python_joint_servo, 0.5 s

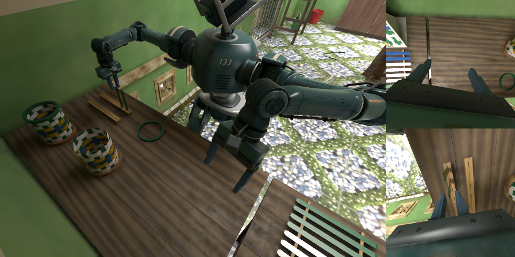R joints 104 102 -97 121 -89 97 -71, 295 -459 167, 0 0 -100, 100 0 0, 22. L joints 128 59 -106 106 -79 81 31, 487 268 324, 38 -10 -92, -25 -97 0, 90. Torso joints 355. Base. Camera 718 337 732, -56 -39 -74, -59 81 2
right.servo_j([1.816, 1.782, -1.692, 2.106, -1.553, 1.697, -1.243])
right.gripper.move(0.022)
left.servo_j([2.230, 1.038, -1.856, 1.850, -1.387, 1.415, 0.549])
left.gripper.move(0.090)
torso.move(0.355)
base.move(0.000, 0.000, 0.000)

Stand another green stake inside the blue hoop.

right.servo_j([1.816, 1.781, -1.692, 2.105, -1.554, 1.696, -1.243])
right.gripper.move(0.000)
